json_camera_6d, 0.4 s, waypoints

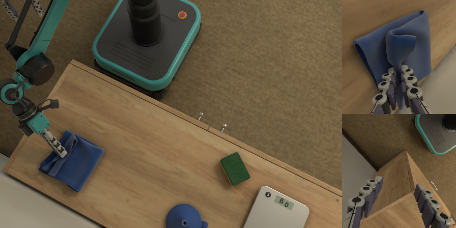R -463 -323 1178, 4 40 92, 97 -23 6, 60. L -362 120 1192, 40 73 56, 67 18 -72, 8. Camera 1219, 0 -26 -96
{"right": {"position": [-0.463, -0.323, 1.178], "rotation": [-0.233, -0.888, 0.397, 0.972, -0.230, 0.056], "gripper": 0.060}, "left": {"position": [-0.362, 0.120, 1.192], "rotation": [0.625, -0.661, 0.415, 0.672, 0.185, -0.717], "gripper": 0.008}}

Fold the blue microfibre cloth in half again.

{"right": {"position": [-0.462, -0.322, 1.178], "rotation": [-0.233, -0.888, 0.397, 0.972, -0.230, 0.056], "gripper": 0.060}, "left": {"position": [-0.360, 0.122, 1.193], "rotation": [0.625, -0.662, 0.414, 0.671, 0.184, -0.718], "gripper": 0.004}}
